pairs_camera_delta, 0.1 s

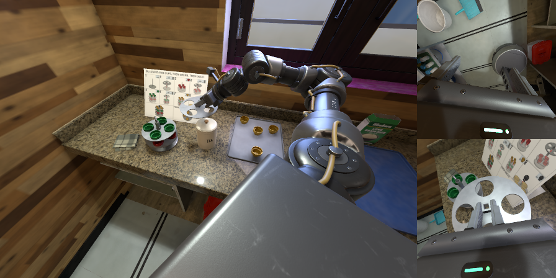R -44 -166 646, -66 16 73, 50 -63 59, 19. L -531 380 139, 0 68 73, 73 -50 47, 110. Base. Head -43 47. Camera 603, 0 -68 -73

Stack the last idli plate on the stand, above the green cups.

R: position x=-58 y=+8 z=-4 rotation rx=+0.5 ry=-6.5 rz=-6.9 grip=-18 | L: position x=+0 y=+0 z=+0 | base forward=+0 left=+0 turn_left=+0.0 | head pan=+0.1 tilt=+0.1
